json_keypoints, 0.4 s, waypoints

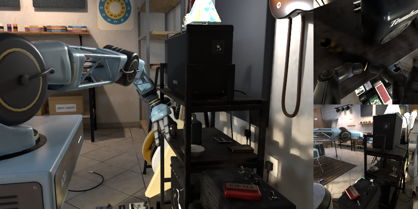R 545 796 7, 44 -29 -85, -54 -84 0, 12, tips 0 -19 158, 30 125 157, 0 17 160, -30 125 157. Camera 251 -440 382, 16 97 -17, 99 -17 -1
{"arm": {"points": [491.8, 829.9, 108.7, 553.5, 809.0, 6.6, 536.0, 782.2, 6.6], "thumb": [0.0, -18.7, 157.8], "index": [30.3, 124.9, 156.8], "middle": [0.0, 16.6, 160.1], "ring": [-30.3, 124.8, 156.7]}}

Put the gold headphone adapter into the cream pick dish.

{"arm": {"points": [492.0, 829.7, 108.1, 550.5, 803.7, 6.1, 539.6, 786.9, 6.1], "thumb": [0.0, -12.2, 157.7], "middle": [0.0, 8.8, 160.2], "ring": [-30.3, 125.0, 156.4]}}
